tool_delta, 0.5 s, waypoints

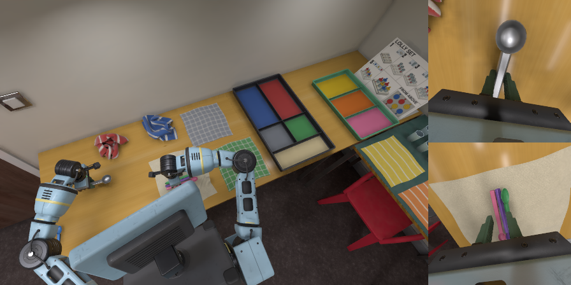R -151 1064 338, 0 100 0, -40 0 92, 29. L -559 1080 322, 0 100 0, 33 0 -94, 19. Base. Camera 1943, 4 89 46, 100 -4 0

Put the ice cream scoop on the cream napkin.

R423483473500500499505 L579540470500499500482 B500500500
